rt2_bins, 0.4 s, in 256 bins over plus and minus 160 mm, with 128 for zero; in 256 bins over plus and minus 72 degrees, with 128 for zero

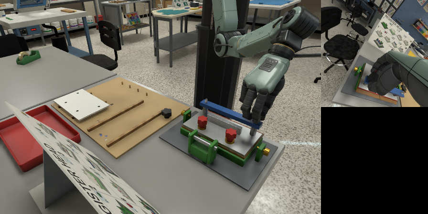R 521 316 1038, 0 -1 -100, 92 -40 0, 32, tips 19 31 148, 31 81 149, 8 82 149, -13 49 78. Base. Camera 1106 341 1399, -72 -45 -54, -51 86 -3

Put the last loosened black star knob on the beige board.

0 127 128 127 128 128 189 221 128 132 127 128 126 128 128 125 127 128 128 125 128 128 128
